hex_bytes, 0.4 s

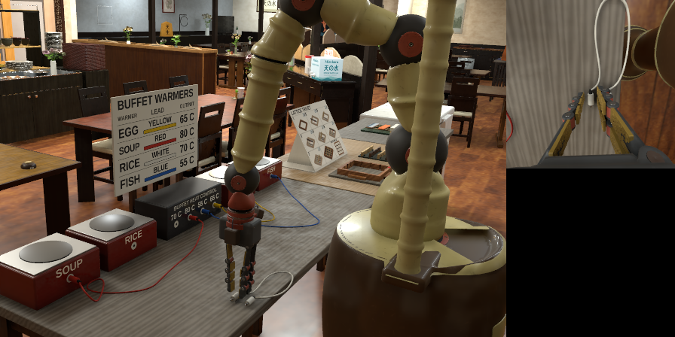R -12 641 1155, 0 100 0, 87 0 -49, 27. Base. Camera 674, 1 28 96, 100 -4 0

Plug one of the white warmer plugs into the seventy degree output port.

80380A87F800800800CB1800800800
